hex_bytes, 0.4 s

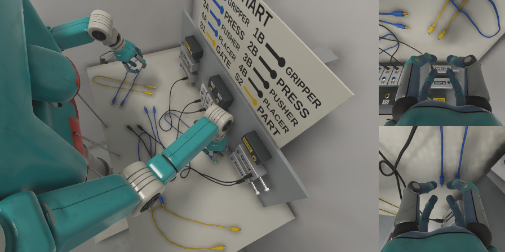R 154 697 261, 13 98 -12, 99 -13 0, 31, tips 0 -22 123, 22 0 123, 0 22 123, -22 0 123. L -159 603 598, 40 90 17, -87 31 39, 31, tips 0 22 123, 22 0 123, 0 -22 123, -22 0 123. Base. Camera 764, 8 88 47, 100 -9 0

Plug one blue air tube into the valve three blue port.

81D7DA8E78047FB81DC1C800800800800800800800800800800800800800800800800800800C09800800800800800800800800800800800800800800800
